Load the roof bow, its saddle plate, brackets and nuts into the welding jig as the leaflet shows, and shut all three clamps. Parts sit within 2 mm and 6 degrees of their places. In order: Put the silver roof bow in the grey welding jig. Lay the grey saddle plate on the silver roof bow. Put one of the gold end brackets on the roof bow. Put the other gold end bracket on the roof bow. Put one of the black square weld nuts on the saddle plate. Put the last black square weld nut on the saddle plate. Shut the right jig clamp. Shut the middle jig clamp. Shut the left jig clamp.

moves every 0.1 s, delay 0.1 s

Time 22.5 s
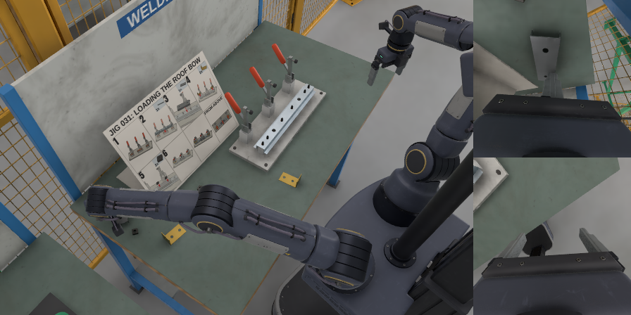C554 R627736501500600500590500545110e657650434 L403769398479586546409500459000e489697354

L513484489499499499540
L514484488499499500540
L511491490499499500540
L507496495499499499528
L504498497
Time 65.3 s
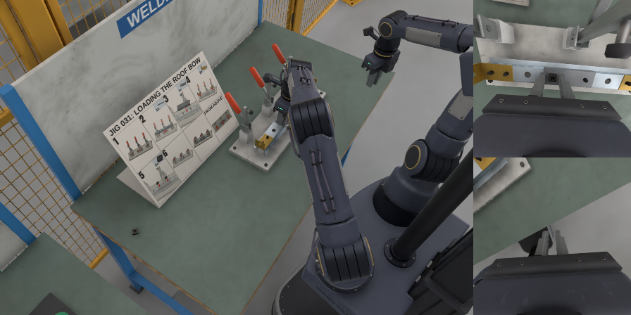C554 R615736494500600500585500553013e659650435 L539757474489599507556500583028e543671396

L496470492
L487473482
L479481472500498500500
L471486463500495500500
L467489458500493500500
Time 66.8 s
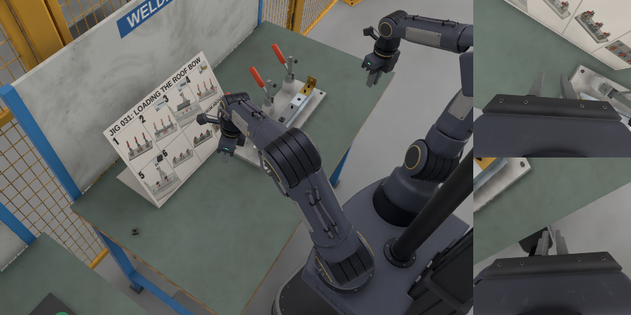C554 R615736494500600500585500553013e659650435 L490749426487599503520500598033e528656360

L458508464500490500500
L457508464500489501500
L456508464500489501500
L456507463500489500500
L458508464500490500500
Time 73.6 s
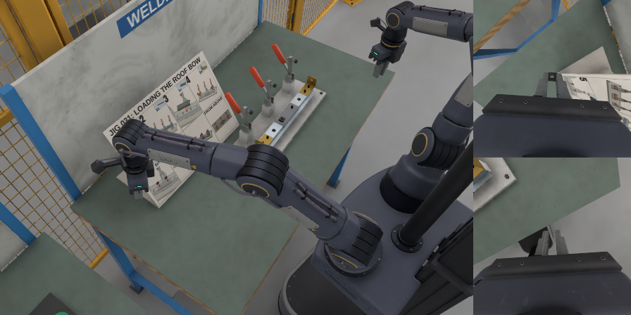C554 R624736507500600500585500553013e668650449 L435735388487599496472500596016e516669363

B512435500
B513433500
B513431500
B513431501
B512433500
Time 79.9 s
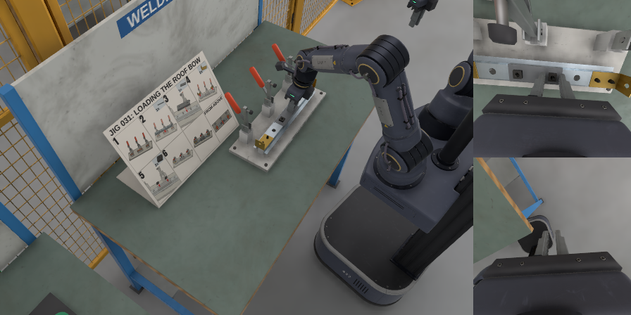C554 R671736576500600500585500553013e715650517 L549758488488599508556500583028e585653427

hold
L500492499
L500485500500500500478
L499475502
L496468506
L488469517501500501500
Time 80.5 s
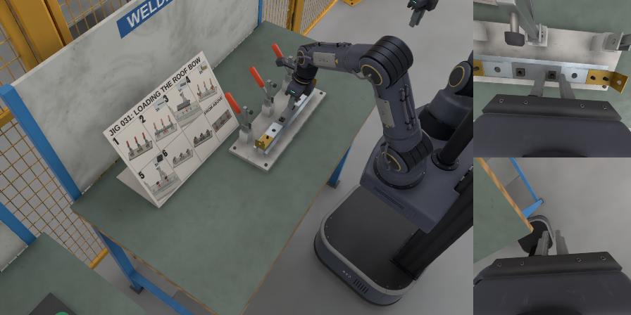C554 R671736576500600500585500553013e715650517 L549752488488599508556500583028e586652425

L481473529
L475476538501500502500
L472476542502500503500
L473476542502500503500
L473477543502500503500
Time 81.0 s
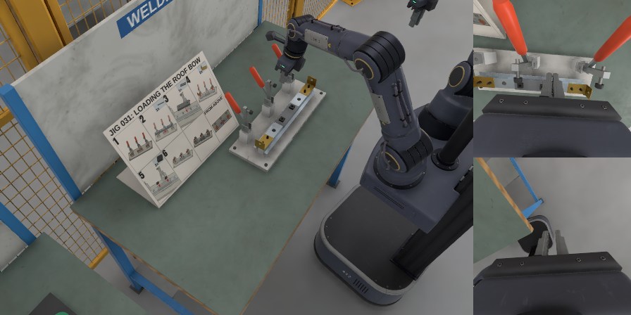C554 R671736576500600500585500553013e715650517 L538738504486599509556500583002e583655433

L473482544
L473488545
L478494541
L486499535
L500500526
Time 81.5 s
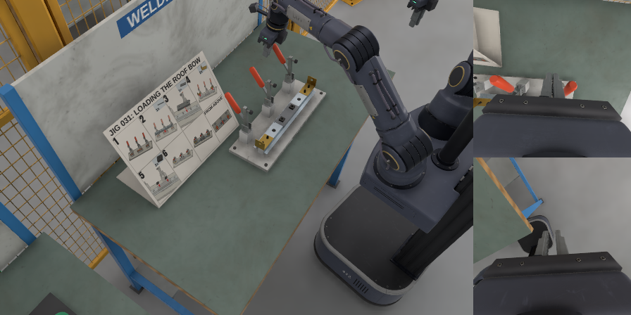C554 R671736576500600500585500553013e715650517 L525730527484598510556500583002e576667454

L512499519
L519496506
L519495494
L519491487
L523491484500500500500
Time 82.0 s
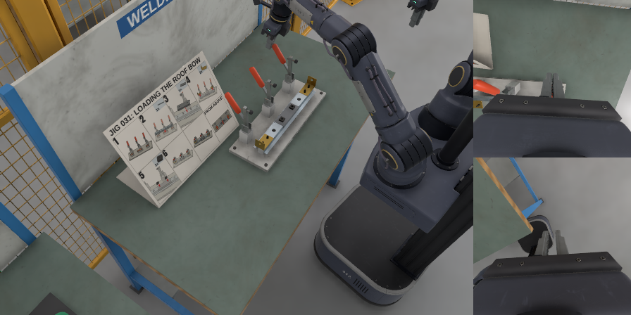C554 R671736576500600500585500553013e715650517 L529729534483598511556500583002e578668459

L530491479
L537493474
L542500471
L542505470
L541512471
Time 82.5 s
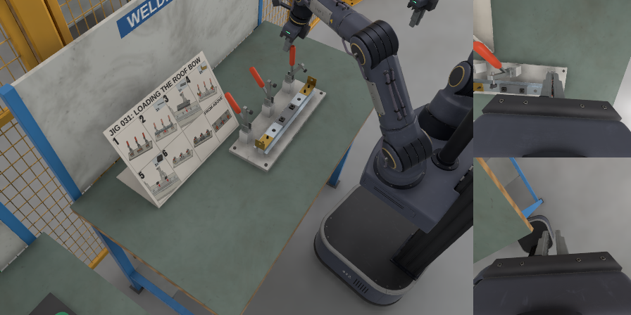C554 R671736576500600500585500553013e715650517 L545725524482598511556500583002e586656445

L536516474
L529518480
L521518485
L514515490
L510512493
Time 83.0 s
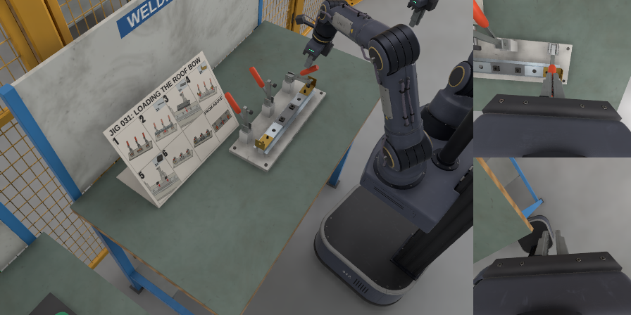C554 R671736576500600500585500553013e715650517 L562733512482598511556500583002e592651434

L505506496
hold
hold
L499496500
L496490501
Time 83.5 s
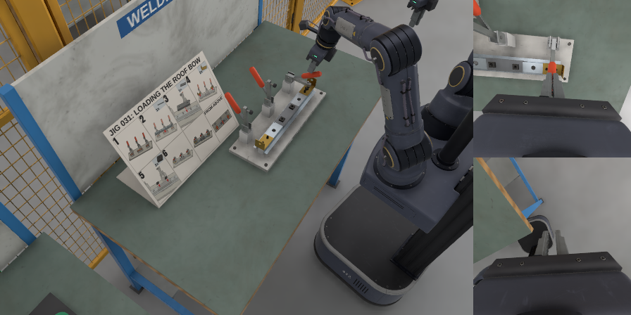C554 R671736576500600500585500553013e715650517 L565736511482598511556500583002e593650433

L487483503
L477482503
L464488502
L454495500
L447500497
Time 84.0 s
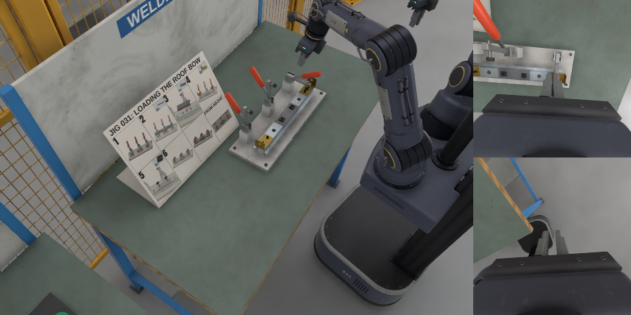C554 R671736576500600500585500553013e715650517 L553730513483598511556500583002e590652434

L444500496
L445500496
L447500498
L447500500
L449501502
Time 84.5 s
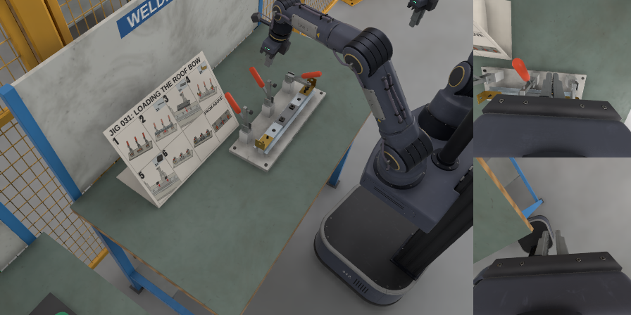C554 R671736576500600500585500553013e715650517 L524730512483598511556500583002e580658441

L458501498
L471501493
L484499485
L495498479
L507496479
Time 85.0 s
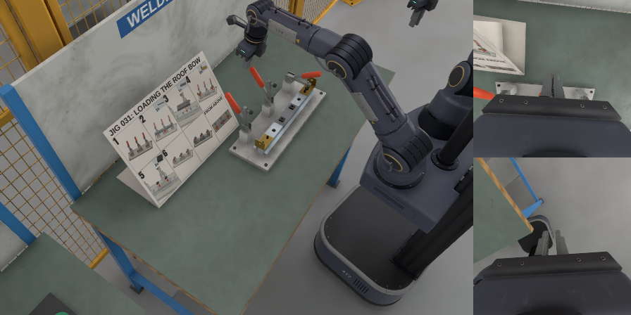C554 R671736576500600500585500553013e715650517 L508730508483598511556500583002e571666445

L515493484
L520490486
L525490483
L532491479
L538494475
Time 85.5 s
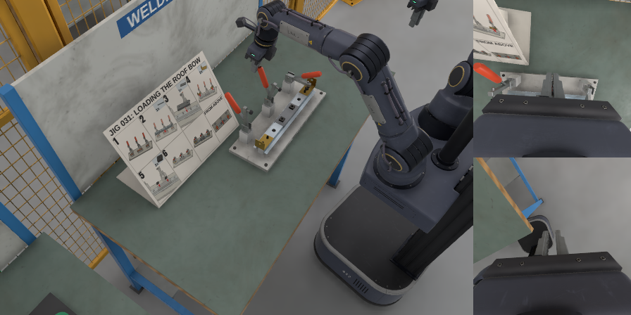C554 R671736576500600500585500553013e715650517 L516726500482598512556500583002e577659435

L542500472
L542506472
L539511474
L534517477
L527518482
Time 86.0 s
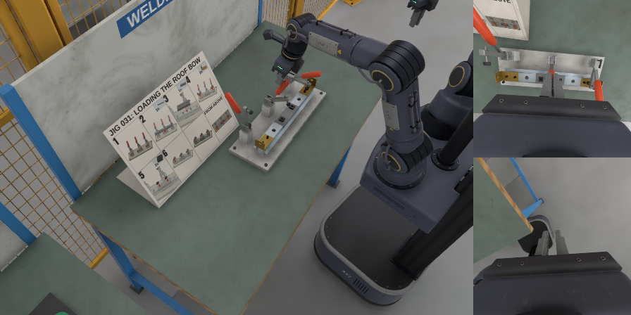C554 R671736576500600500585500553013e715650517 L536728486482598511556501583002e590651419

L520517486
L513514490
L509512493
L505506496
hold
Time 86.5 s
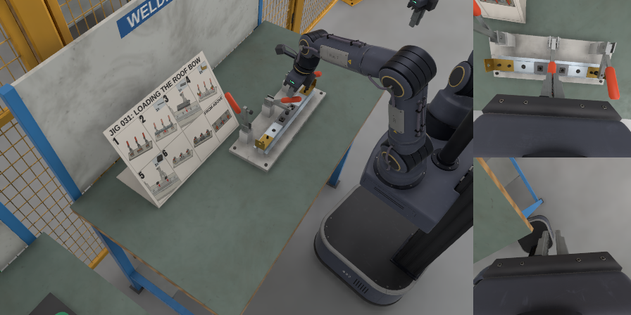C554 R671736576500600500585500553013e715650517 L545736481482598511556500583002e594649413

hold
L499496500
L495490501
L486483504
L477481504
L465487502
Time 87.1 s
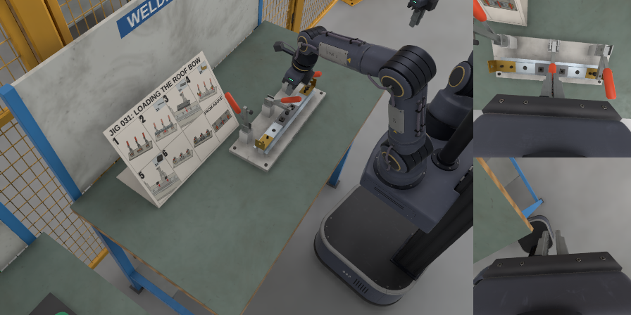C554 R671736576500600500585500553013e715650517 L542732482483598511556500583002e593649413

L455495499
L449500496
L446500496
L444499496e470517518
L446500496
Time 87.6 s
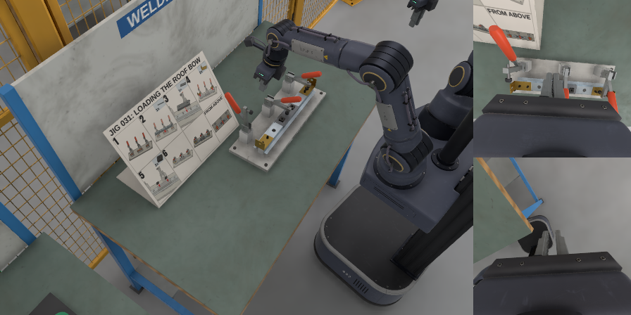C554 R671736576500600500585500553013e715650517 L518729482483598511556500583002e584654422

L446501499
L451501502
L460501500
L471501494
L484499486
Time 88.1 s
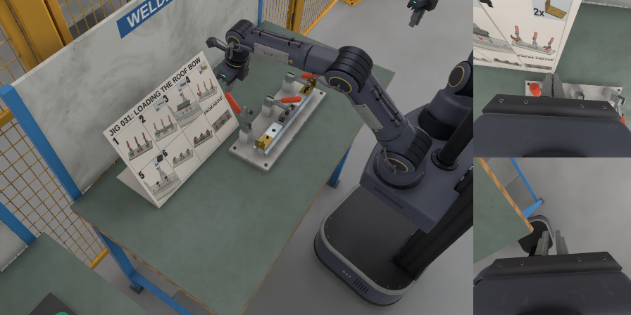C554 R671736576500600500585500553013e715650517 L492730481483598511556500583002e568666432

L495498481
L507495481
L516493484
L520490485
L525491483
